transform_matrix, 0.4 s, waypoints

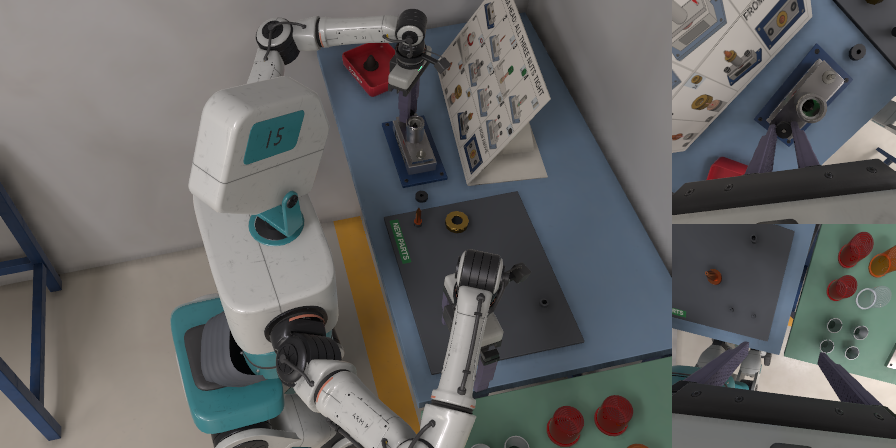R 320 -300 173, 0 0 -100, 0 -100 0, 128. L 481 372 68, 0 0 -100, -74 -67 0, 28. Base. Camera -43 -843 1425, 15 57 -81, 95 -32 -4
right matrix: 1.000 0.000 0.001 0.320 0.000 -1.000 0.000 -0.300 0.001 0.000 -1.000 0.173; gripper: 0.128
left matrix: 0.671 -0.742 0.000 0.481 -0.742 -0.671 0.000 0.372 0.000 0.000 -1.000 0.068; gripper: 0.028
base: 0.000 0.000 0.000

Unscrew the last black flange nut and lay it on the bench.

right matrix: 1.000 0.000 0.000 0.319 0.000 -1.000 0.000 -0.300 0.000 0.000 -1.000 0.173
left matrix: 0.998 0.061 -0.001 0.482 0.061 -0.998 0.000 0.372 0.000 0.000 -1.000 0.068; gripper: 0.000
